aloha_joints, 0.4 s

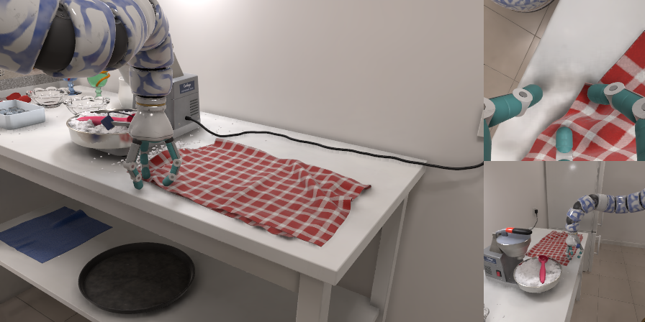R joints -5 -2 28 29 59 -35 28, 493 -251 18, -7 0 -100, 100 0 -7, 51, tips 0 -33 147, 29 17 147, -29 17 147. Torso joints 824. Camera -137 -893 406, 78 51 -36, 56 -83 3
[-0.089, -0.030, 0.489, 0.514, 1.025, -0.603, 0.496, 0.36, 0.000, -0.033, 0.147, 0.029, 0.017, 0.147, -0.029, 0.017, 0.147, 0.824]

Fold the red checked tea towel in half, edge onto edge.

[-0.091, -0.032, 0.485, 0.517, 1.020, -0.605, 0.508, 0.36, 0.000, -0.033, 0.147, 0.030, 0.017, 0.147, -0.028, 0.017, 0.148, 0.824]
